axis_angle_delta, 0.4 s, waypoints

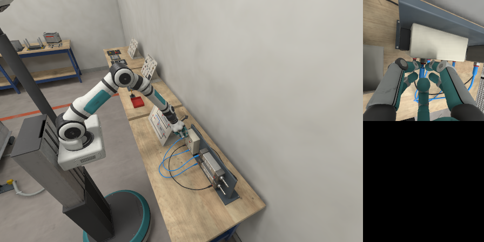R 688 6 181, 34 -29 -90, -69 -72 -3, 27, tips 0 -22 147, 17 -5 147, 11 18 143, 12 -17 93, -20 -6 143. Base. Camera 292 -776 1090, 33 68 -65, 90 -43 1

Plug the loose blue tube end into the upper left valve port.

position: -1.3 0.0 -0.8; rotation: 0.34 0.49 0.80 0.1; gripper: 2.6; thumb: 0.0 0.0 0.0; index: 0.3 -0.4 -0.2; middle: 0.0 -0.3 0.2; ring: 0.0 0.0 0.0; little: 0.2 0.0 0.2
base: 0.0 0.0 0.0
